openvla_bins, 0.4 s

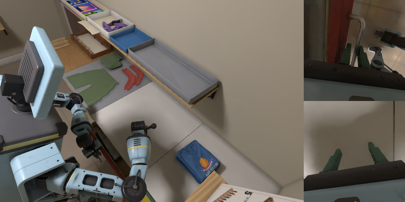R -51 244 1083, 8 50 86, 65 63 -43, 70. L -362 368 1174, 17 66 73, -76 56 -33, 17. Base. Camera 1831, 3 -66 -75

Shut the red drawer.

128 128 128 128 128 128 162 131 126 131 131 130 127 39 128 128 128
